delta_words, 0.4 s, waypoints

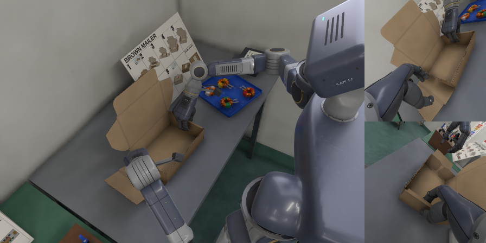R -28 879 742, 2 100 4, -58 5 -81, 3, tips 16 38 124, 24 57 124, 9 57 123, -10 44 55, -23 41 51. L -164 789 480, -3 100 7, 36 8 -93, 47, tips 15 -16 125, 24 -78 126, 6 -78 126, -10 -40 66, -22 -39 59. Base. Camera 922, -4 75 66, 100 6 0

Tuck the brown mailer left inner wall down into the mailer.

R right 1 down 5 near 1 tipright 1 close 3t507537480i498488495m496483490r500500501l500500500 L left 14 up 7 near 13 cw 3 close 1t500500500i500500500m500499500r500500500l500500500 B500500500
